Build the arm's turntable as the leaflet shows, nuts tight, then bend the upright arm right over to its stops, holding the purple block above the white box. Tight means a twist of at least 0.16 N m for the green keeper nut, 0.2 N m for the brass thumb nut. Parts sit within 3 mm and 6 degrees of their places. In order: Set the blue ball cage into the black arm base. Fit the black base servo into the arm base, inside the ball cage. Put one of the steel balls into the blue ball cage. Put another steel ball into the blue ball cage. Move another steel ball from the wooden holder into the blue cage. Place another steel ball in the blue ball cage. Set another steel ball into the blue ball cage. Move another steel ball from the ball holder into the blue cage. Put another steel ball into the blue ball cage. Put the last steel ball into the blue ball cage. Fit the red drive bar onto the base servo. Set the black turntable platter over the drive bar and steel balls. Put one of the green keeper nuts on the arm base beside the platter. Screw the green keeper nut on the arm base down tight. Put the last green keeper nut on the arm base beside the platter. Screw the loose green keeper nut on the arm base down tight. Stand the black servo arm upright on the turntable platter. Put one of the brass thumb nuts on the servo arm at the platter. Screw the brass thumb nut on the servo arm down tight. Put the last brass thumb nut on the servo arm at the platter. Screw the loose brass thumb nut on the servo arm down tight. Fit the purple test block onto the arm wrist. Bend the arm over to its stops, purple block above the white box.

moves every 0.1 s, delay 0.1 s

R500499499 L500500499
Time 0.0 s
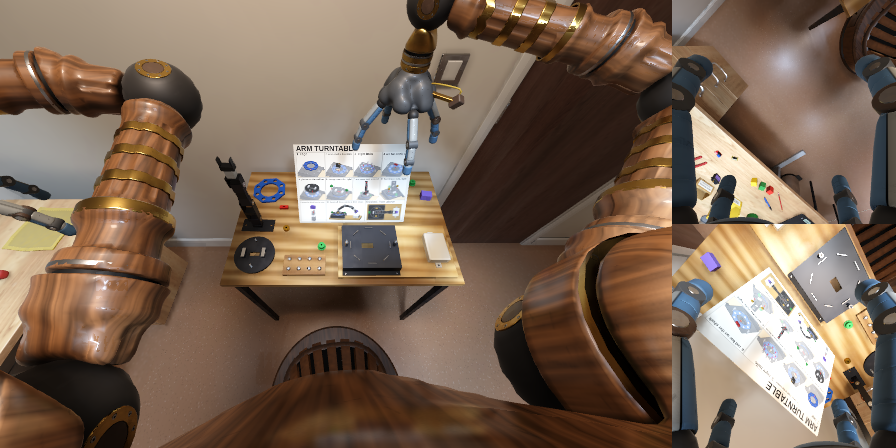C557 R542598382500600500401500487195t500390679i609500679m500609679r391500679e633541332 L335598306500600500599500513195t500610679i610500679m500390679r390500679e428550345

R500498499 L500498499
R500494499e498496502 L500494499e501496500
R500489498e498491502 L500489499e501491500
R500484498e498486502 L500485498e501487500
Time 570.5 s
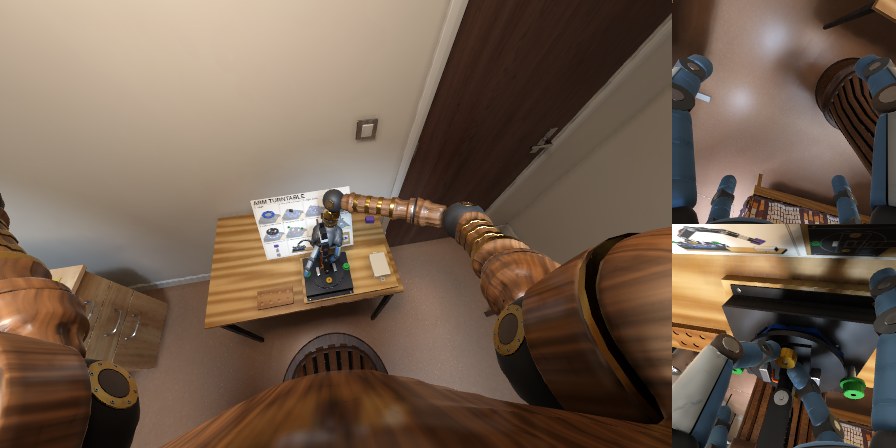C557 R488722351484591463584493446019t500481678i621500675m500519678r382500676e591630336 L336642200500600500519500598195t500610679i610500679m500390679r390500679e351567302

Ri498500500
hold
R501499499500503500500i497500501
R501499499500507500500
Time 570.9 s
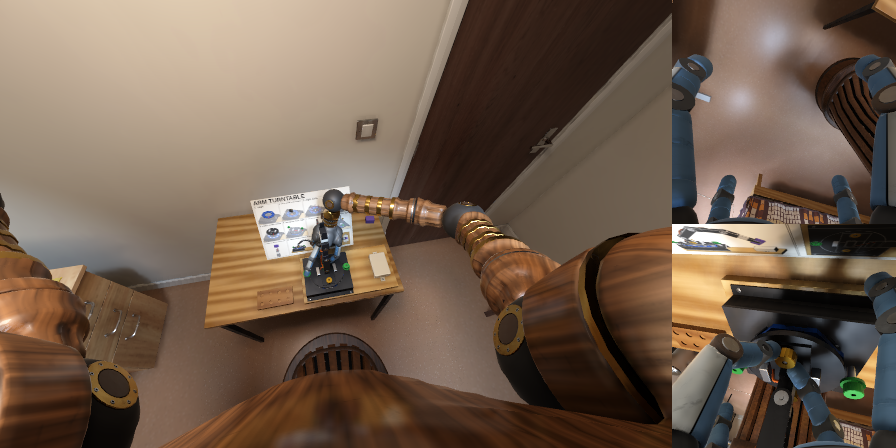C557 R488722351484591463584492446019t500481678i618500676m500519678r384500676e591630336 L336642200500600500519500598195t500610679i610500679m500390679r390500679e351567302

R502499499500512500500e508503495
R502499500500516500500
R502499500500517500500t500512494m498482490
R502499498500516500500t500515492m497478487
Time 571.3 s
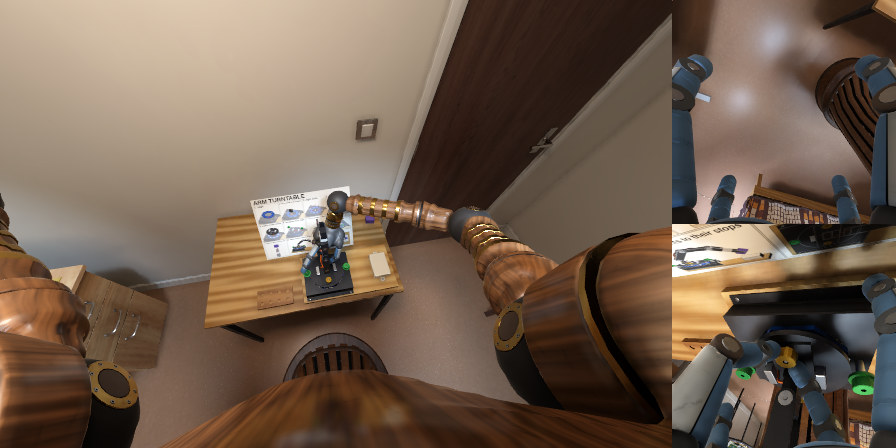C557 R488722352477591466571492430018t500481678i616500677m503519678r384500677e595631333 L336642200500600500519500598195t500610679i610500679m500390679r390500679e351567302

R501499498500512501500t500516491m496476486
R501499499500506501500m495477486
Rt500517490m494475485
Rt500520488m493472482
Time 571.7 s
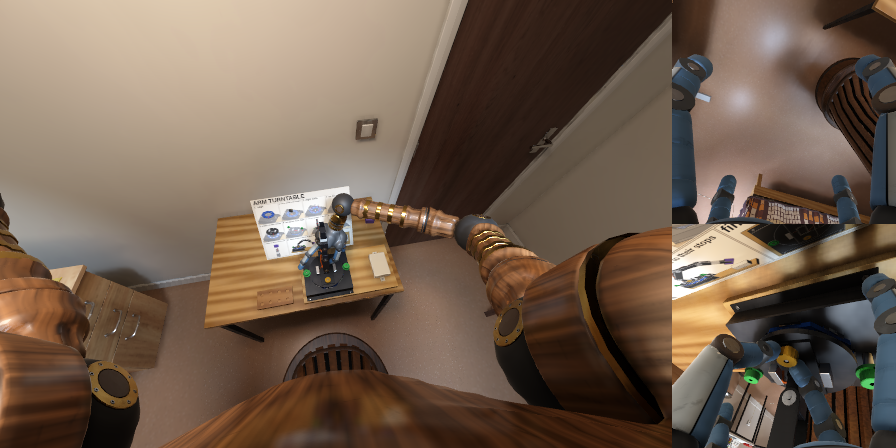C557 R488722352472591470561492421017t500481678i616500677m504518678r384500677e599634328 L336641200500600500519500598195t500610679i610500679m500390679r390500679e350567302

Rt500522486m493469479
Rt500511494m496483491
R500499499t500499500m500499500
Rt500499500m500501500
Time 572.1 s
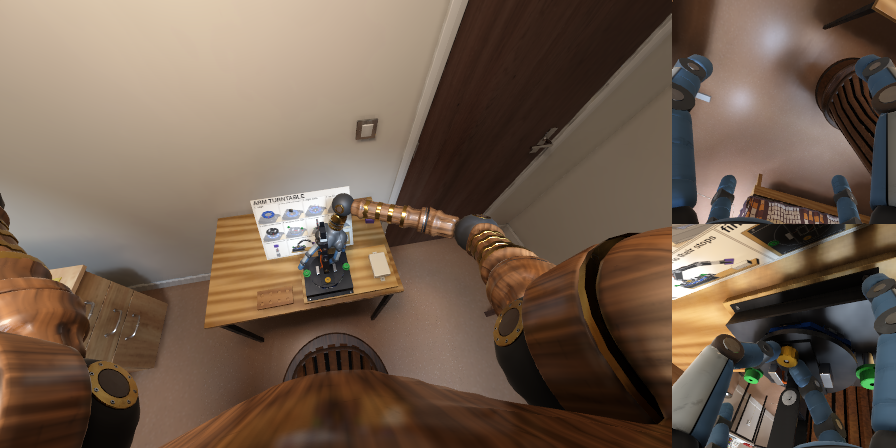C557 R488722351472591470561492421018t500481678i616500677m504519678r384500677e599634328 L336642200500600500519500598195t500610679i610500679m500390679r390500679e350567302

Rt500498500m500502500
Rt500498499m499502499
Rt500497500m499502500
Rt500496500i512500494m497506500r488500494
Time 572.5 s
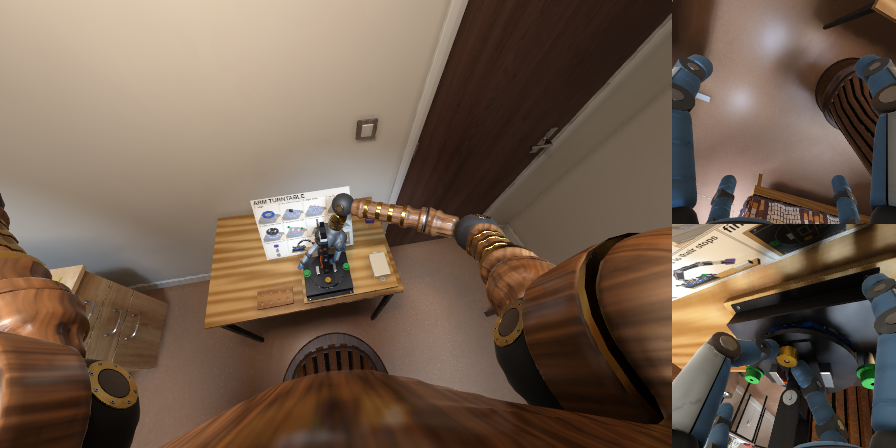C557 R488722352472591470561492421023t500478678i616500677m505521678r384500677e599634329 L336642200500600500519500598195t500610679i610500679m500390679r390500679e350567302

Rt500496501i517500491m495507501r483500491
Ri517500490m494507501r483500490
Ri516500489m493507502r484500489
Ri513500490r487500491
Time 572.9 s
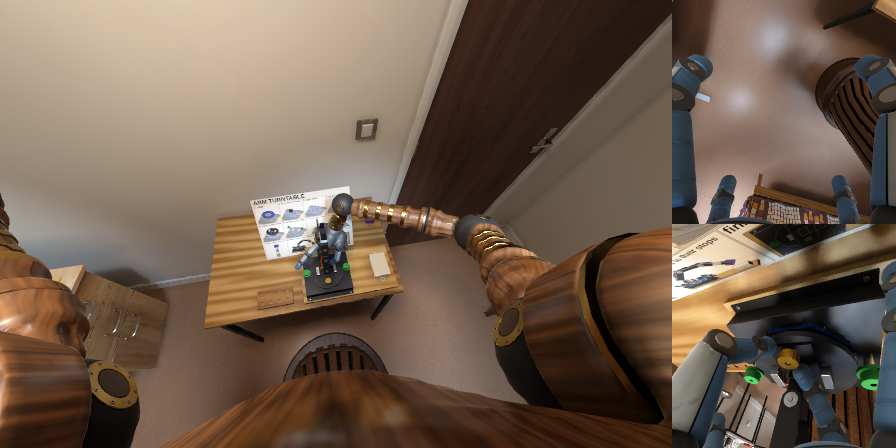C557 R488722352472591470561492421032t500474679i635500666m503526678r365500666e599634328 L336642200500600500519500598195t500610679i610500679m500390679r390500679e350567301

Ri510500492m493505502r490500492
hold
Rm493505502r497500498
Ri501500499
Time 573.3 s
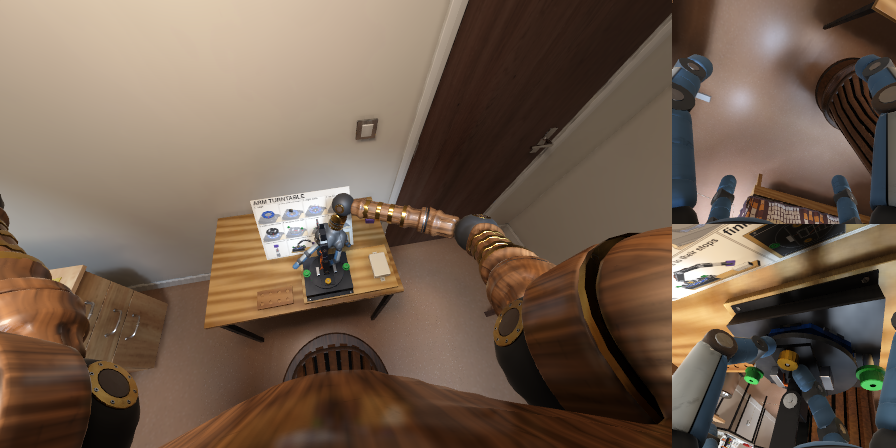C557 R488722352472591470561493421033t500474679i645500659m501527678r356500659e599634328 L336641200500600500519500598195t500610679i610500679m500390679r390500679e350567301

R500499497500499500500i501500499
R500499497500494499500m493505502
R501500497500489499500
R501500498500484500500
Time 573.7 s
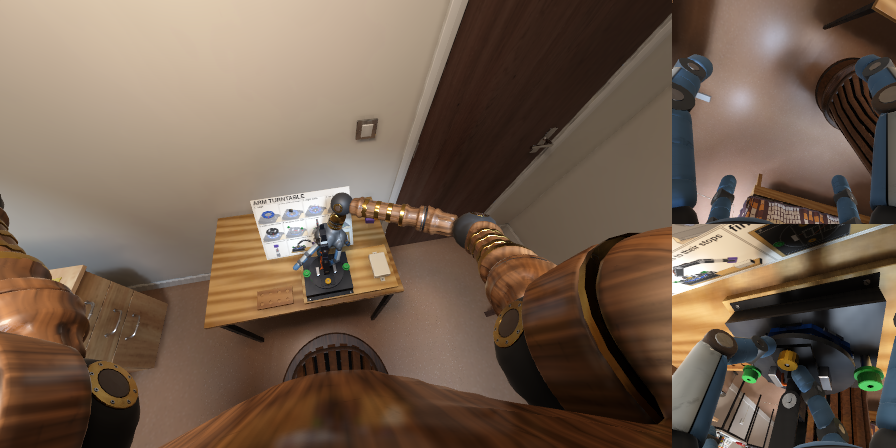C557 R488722351476592468568492427033t500474679i646500658m499527678r354500658e597633331 L336641200500600500519500598195t500610679i610500679m500390679r390500679e350567301

R501499498500482500500
R502499498500485500500m497504502
R502499498500490500500m498504502
R502499499500495500500m500504502
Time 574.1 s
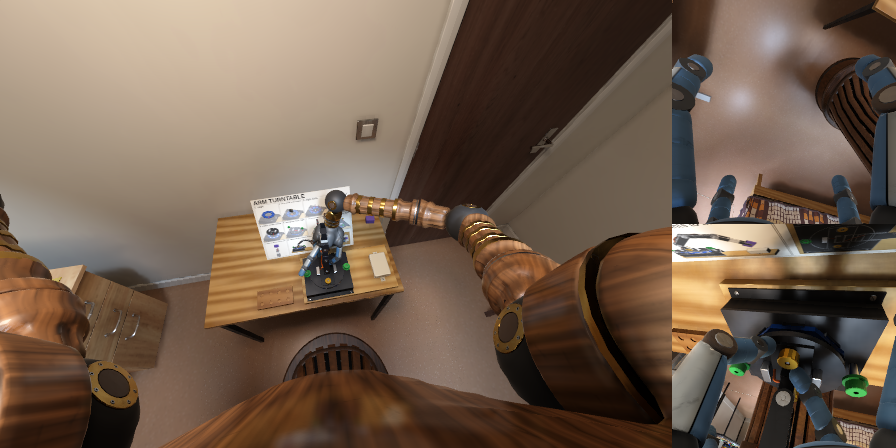C557 R489722351483591463582493443033t500474679i646500658m496527679r354500658e593630335 L336642200500600500519500598195t500610679i610500679m500390679r390500679e351567301

hold
Rm501504502
Rm501502501
Rt500504500m502495500
Rt500505500m502492499
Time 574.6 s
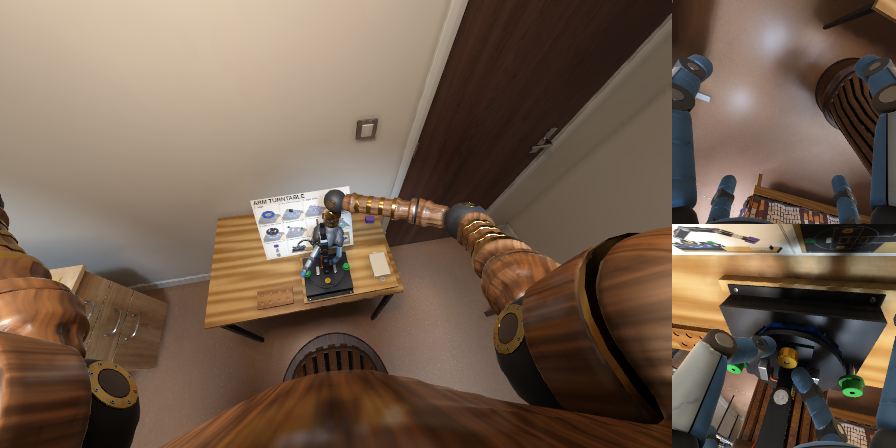C557 R489722351484591463583492445036t500474679i646500658m498530680r354500658e592630335 L336641200500600500519500598195t500610679i610500679m500390679r390500679e350567301

Rt500505500m502491498
Rt500505500m501492499
Rt500505500m501493499
Rt500506499m501499499
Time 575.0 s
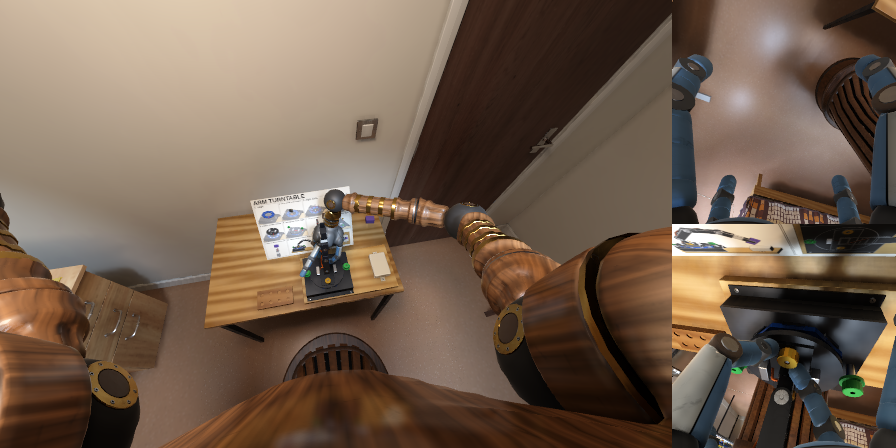C557 R489722351483591463583492444023t500479680i646500658m499522680r354500658e592630335 L336642200500600500519500598195t500610679i610500679m500390679r390500679e351567302

Rt500507499
Rt500504498m501493497
Rt500513492i495500504m501476488r505500504
Rt500521486i493500506m501463477r507500506
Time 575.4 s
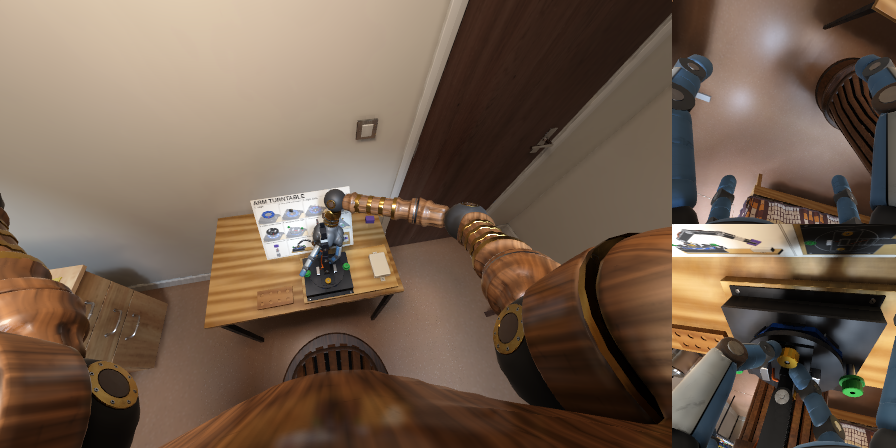C557 R489721351483591463583493444020t500482679i646500658m499522680r354500658e593630335 L336642200500600500519500598195t500610679i610500679m500390679r390500679e351567302

Rt500526483i492500506m501459471r508500506
Rt500524484i492500506m501462473r508500506
Rt500518489i492500506m501470481r508500506
Rt500512493i492500505m501478487r508500505
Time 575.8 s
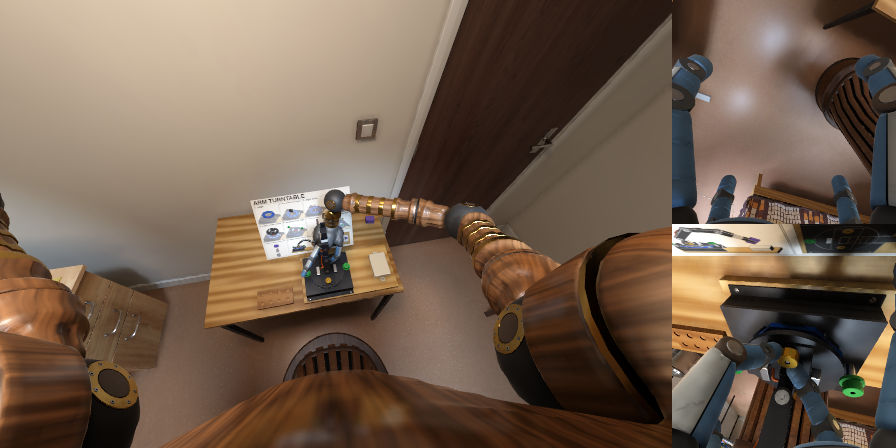C557 R489722351483591463583493444016t500484678i637500664m499519679r363500665e592630335 L336642200500600500519500598195t500610679i610500679m500390679r390500679e351567302

Rt500510494i492500505m502480489r508500505
R502500499500501500500i492500505r508500505
R502500500500504500500t500514492i492500505m502476486r508500505
R502500500500509499500t500517490i491500505m501472483r509500505e504501498
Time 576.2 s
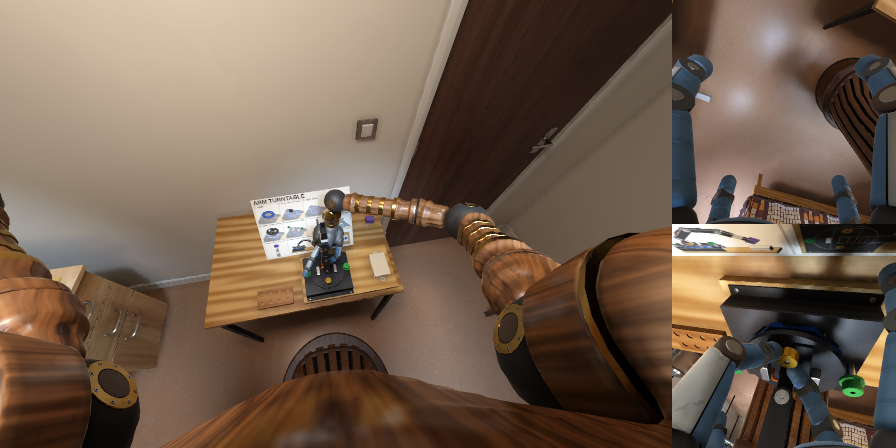C557 R489722351483591463582493443017t500483678i626500672m499519679r374500672e593630335 L336642200500600500519500598195t500610679i610500679m500390679r390500679e351567302

R502500500500513500500t500519489i492500504m501469480r508500504
R502500500500514500500t500521487m500466477
R502500499500514500500t500523485i496500502m500463474r504500502
R501500499500512500500t500524484m499461472
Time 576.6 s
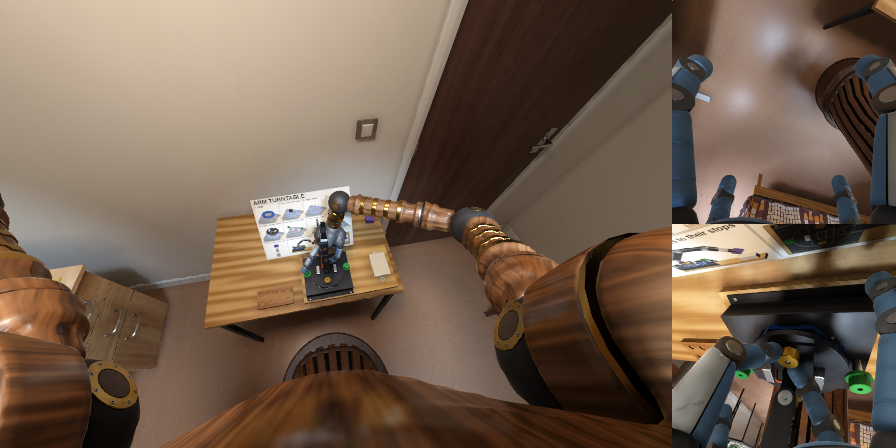C557 R489722352477592467570492429016t500484678i618500676m501519679r382500676e598632331 L336641200500600500519500598195t500610679i610500679m500390679r390500679e350567302

hold
hold
hold
hold
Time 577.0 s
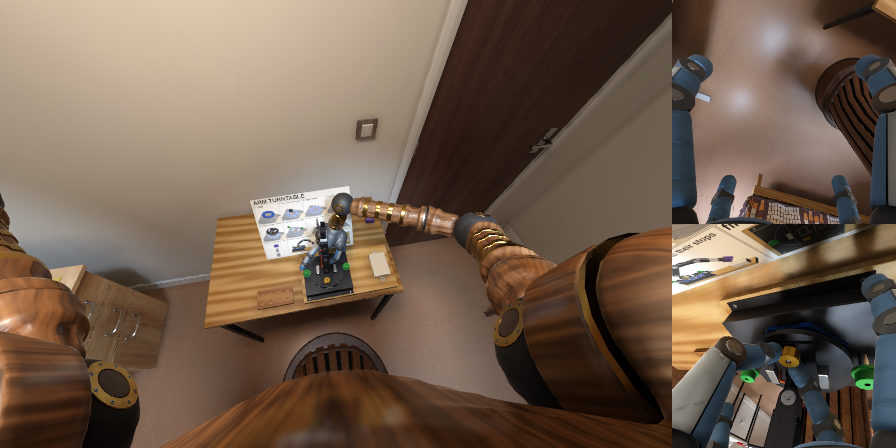C557 R489722352474591469564492423015t500484678i616500677m502519679r384500677e599633330 L336641201500600500519500598195t500610679i610500679m500390679r390500679e351567302

hold
R501499499m496462472
hold
hold
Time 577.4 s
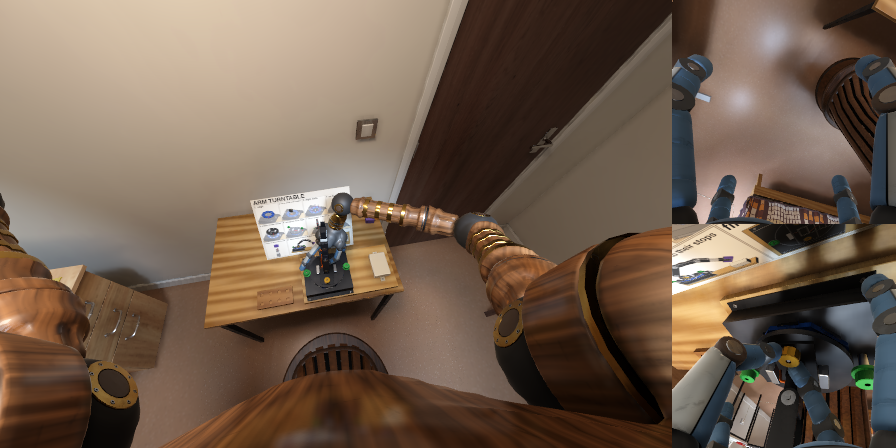C557 R489722352474591469564492423015t500484678i616500677m502518679r384500677e599633330 L336641201500600500519500598195t500610679i610500679m500390679r390500679e351567302

hold
hold
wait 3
Rt501522486m497465475
Rt500510495m498483491
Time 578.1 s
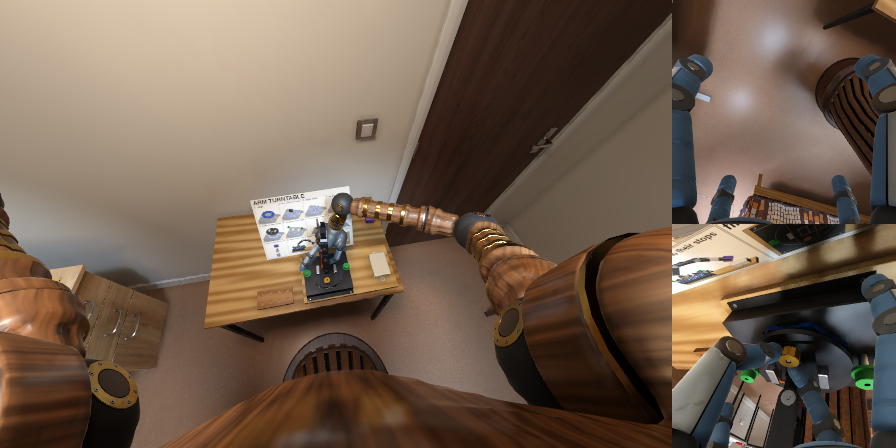C557 R489722351474591469564492424015t500484678i616500677m501518679r384500677e599633330 L336641200500600500519500598195t500610679i610500679m500390679r390500679e350567302

Rt500499500m500500501
Rm500501500
R501500499t500499499m500501499
Rt500499499m500501499
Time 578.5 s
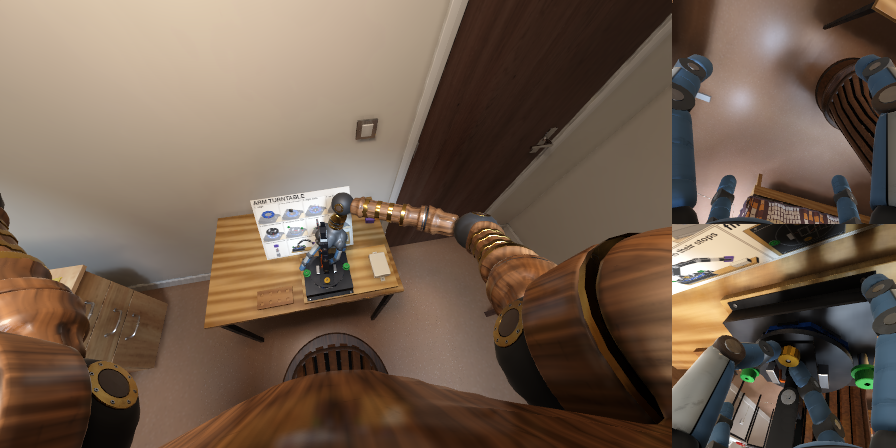C557 R489721352474591469564492423019t500482679i616500677m502521680r384500677e599633330 L336641200500600500519500598195t500610679i610500679m500390679r390500679e350567302

Rt500497499m499503499
Rt500493500i515500492m498506499r485500492
Rt500494501i519500489r481500489
Ri519500489m497506500r481500489
